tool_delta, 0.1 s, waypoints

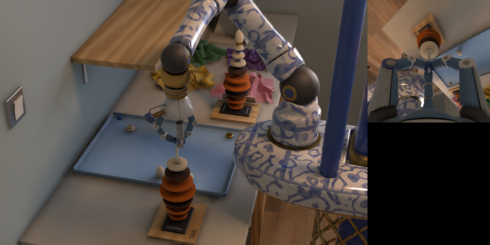R -25 895 1312, 0 100 0, -20 0 98, 16, tips 0 -16 132, 15 8 132, -14 7 131. Base. Camera 1184, 0 54 84, 100 1 0

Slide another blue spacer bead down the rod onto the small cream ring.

R500500511499500500485t500507496i490494494m510496494 B500500500
